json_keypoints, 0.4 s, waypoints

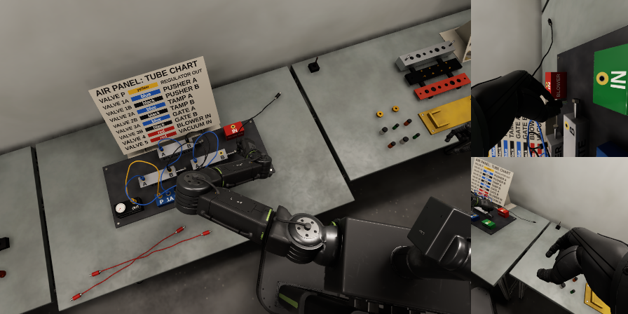R 433 -219 380, -24 35 -91, 82 57 0, 15, tips 13 20 105, 13 58 105, 6 37 62, -8 34 55, -18 33 50. L 413 425 100, 4 61 -79, -100 6 0, 2, tips 15 -29 105, 14 -51 105, 5 -38 53, -9 -35 47, -18 -35 43. Base. Camera -24 353 1220, 34 7 -94, 18 -98 -1
{"right": {"points": [461.9, -260.3, 489.2, 418.8, -228.7, 380.3, 447.2, -208.8, 380.4], "thumb": [12.5, 20.2, 104.8], "index": [13.0, 58.1, 105.4], "middle": [5.6, 36.8, 62.3], "ring": [-8.2, 34.0, 55.2], "little": [-17.9, 33.0, 50.2]}, "left": {"points": [409.1, 351.7, 194.9, 402.2, 425.4, 99.7, 424.7, 424.1, 99.8], "thumb": [14.5, -29.3, 104.6], "index": [13.7, -51.1, 105.4], "middle": [5.4, -37.7, 53.0], "ring": [-8.8, -35.4, 47.3], "little": [-18.4, -35.2, 43.1]}, "base": [0.0, 0.0, 0.000]}

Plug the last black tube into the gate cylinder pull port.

{"right": {"points": [461.8, -260.2, 489.3, 418.8, -228.4, 380.5, 446.9, -208.7, 380.5], "thumb": [12.6, 21.0, 104.8], "middle": [5.5, 36.9, 62.4], "ring": [-8.3, 34.2, 55.1], "little": [-17.9, 33.1, 50.0]}, "left": {"points": [407.6, 410.3, 174.8, 397.4, 494.7, 89.5, 417.4, 494.8, 89.5], "thumb": [14.6, -45.3, 98.6], "index": [16.0, -35.9, 99.2], "middle": [5.4, -37.7, 52.9], "ring": [-8.9, -35.6, 47.1], "little": [-17.9, -34.4, 43.5]}, "base": [-0.1, 0.0, 0.000]}
